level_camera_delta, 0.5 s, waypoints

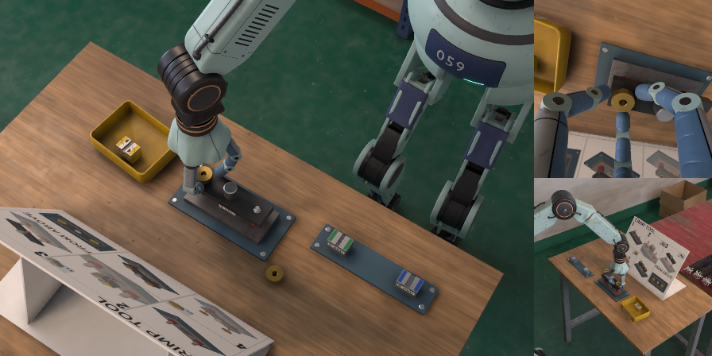R -94 1112 644, 0 100 0, 66 0 -75, 34, tips 0 -25 147, 22 13 146, -22 13 147. Base. Camera 1191, 1 87 50, 100 -1 0

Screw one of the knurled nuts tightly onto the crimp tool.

R500500500500497500476t500508500i495497500m506496499 B500500500
